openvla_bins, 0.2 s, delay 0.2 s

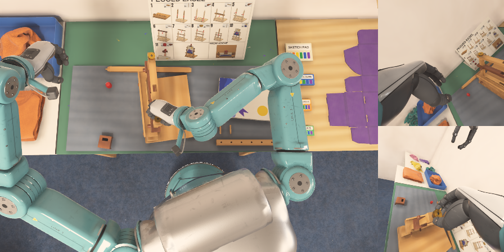R -97 -25 836, -21 20 96, -74 -67 -2, 15, tips 14 32 124, 24 64 125, 6 61 125. L -339 -147 681, -1 18 98, -5 98 -18, 33, tips 15 -23 125, 24 -70 125, 7 -71 126. Base. Camera 1154, 0 -18 -98

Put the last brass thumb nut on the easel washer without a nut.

128 129 128 135 120 95 47 127 122 130 129 131 129 128 130 129 128 128 128 128 128 128 88 128 128 128 128 128 128 128 128 128 128 128 128
